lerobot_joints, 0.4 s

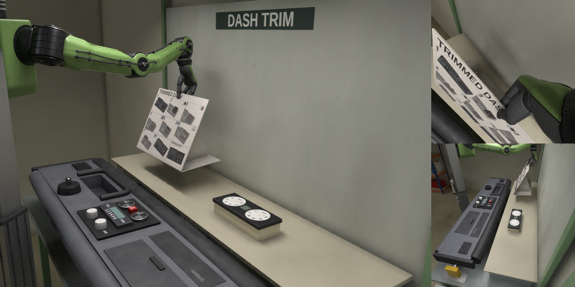R joints 70 25 38 -110 4, 592 -412 1229, -58 17 -80, 68 -45 -59, 0, tips 15 38 124, 21 51 126, 4 49 125, -12 47 122. Torso joints 913. Base. Camera -1037 -1004 1505, 93 25 -27, 26 -97 1
{"j1.pos": 70.0, "j2.pos": 24.6, "j3.pos": 38.5, "j4.pos": -110.1, "j5.pos": 4.2, "grip.pos": 0, "thumb_x.pos": 15.0, "thumb_y.pos": 38.3, "thumb_z.pos": 124.1, "index_x.pos": 20.8, "index_y.pos": 50.8, "index_z.pos": 125.8, "middle_x.pos": 3.7, "middle_y.pos": 49.4, "middle_z.pos": 124.8, "ring_x.pos": -12.4, "ring_y.pos": 46.9, "ring_z.pos": 121.6, "t1.pos": 913.3, "forward.pos": 0.0, "left.pos": 0.0, "turn_left.pos": 0.0}

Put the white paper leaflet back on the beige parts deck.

{"j1.pos": 69.8, "j2.pos": 24.7, "j3.pos": 39.1, "j4.pos": -110.7, "j5.pos": 4.1, "grip.pos": 0, "thumb_x.pos": 17.1, "thumb_y.pos": 75.3, "thumb_z.pos": 103.6, "index_x.pos": 18.3, "index_y.pos": 26.7, "index_z.pos": 113.6, "middle_x.pos": 4.4, "middle_y.pos": 43.4, "middle_z.pos": 121.8, "ring_x.pos": -11.8, "ring_y.pos": 43.2, "ring_z.pos": 119.2, "t1.pos": 913.4, "forward.pos": -0.1, "left.pos": 0.0, "turn_left.pos": 0.2}
